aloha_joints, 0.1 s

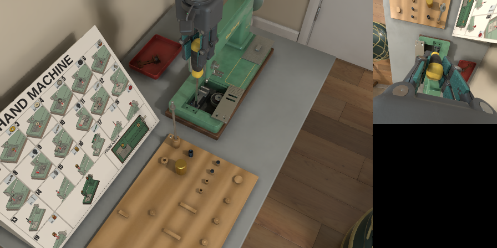R joints 118 13 60 68 124 81 -25, 888 11 235, -1 0 -100, 94 -33 -1, 27. Torso joints 528. Base. Camera 727 605 840, 17 -54 -82, -96 -29 -1
[2.057, 0.228, 1.054, 1.194, 2.167, 1.420, -0.438, 0.24, 0.528, 0.000, 0.000, 0.000]

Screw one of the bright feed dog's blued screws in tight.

[2.022, 0.245, 1.122, 1.193, 2.105, 1.454, -0.869, 0.00, 0.528, 0.000, 0.000, 0.000]
